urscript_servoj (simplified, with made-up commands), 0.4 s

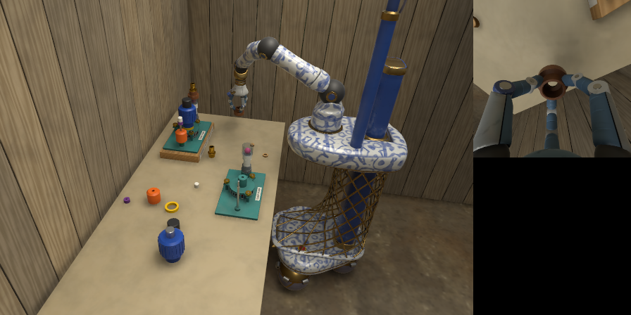R joints 5 58 -43 88 47 53 -2, 503 -288 125, 1 -1 -100, 47 -88 1, 35, tips 0 -24 145, 23 13 146, -23 13 146. Torso joints 594. Base. Camera 293 1491 1042, 10 -81 -57, -99 -14 3
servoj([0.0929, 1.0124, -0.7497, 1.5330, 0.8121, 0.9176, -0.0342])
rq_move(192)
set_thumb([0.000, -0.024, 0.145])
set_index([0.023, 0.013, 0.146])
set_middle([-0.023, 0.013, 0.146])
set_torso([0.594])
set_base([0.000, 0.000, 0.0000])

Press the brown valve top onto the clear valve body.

servoj([-0.2191, 0.8147, -0.8329, 1.8464, 0.7917, 0.8518, 0.0641])
rq_move(219)
set_thumb([0.000, -0.002, 0.133])
set_index([-0.009, -0.005, 0.126])
set_middle([0.009, -0.003, 0.126])
